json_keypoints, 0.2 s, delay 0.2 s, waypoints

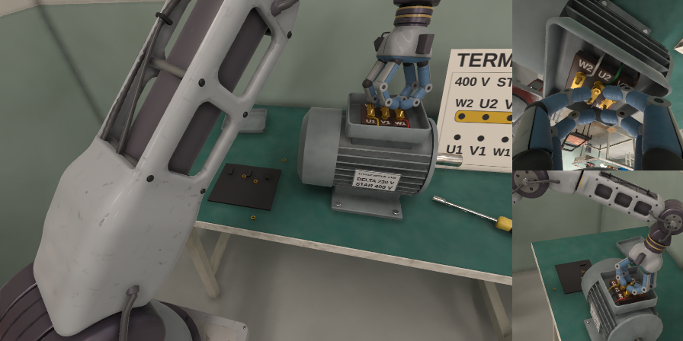R 817 -337 232, -36 2 -93, 46 -87 -20, 14, tips 18 -15 131, 18 15 131, -18 11 130, -18 -11 130. Base. Camera 275 -215 535, 70 23 -68, 25 -96 -7
{"arm": {"points": [860.7, -339.8, 343.6, 809.3, -322.4, 235.2, 825.0, -352.1, 228.4], "thumb": [17.9, -15.2, 131.0], "index": [18.4, 15.1, 131.4], "middle": [-18.4, 11.4, 130.0], "ring": [-18.4, -10.9, 129.9]}, "base": [0.0, 0.0, 0.000]}

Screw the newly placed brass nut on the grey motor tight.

{"arm": {"points": [861.3, -336.7, 346.6, 808.2, -324.1, 238.2, 827.3, -352.9, 231.3], "thumb": [17.9, -15.7, 131.0], "index": [18.4, 16.1, 131.5], "middle": [-18.4, 11.8, 130.0], "ring": [-18.4, -11.3, 129.9]}, "base": [0.1, 0.0, 0.000]}
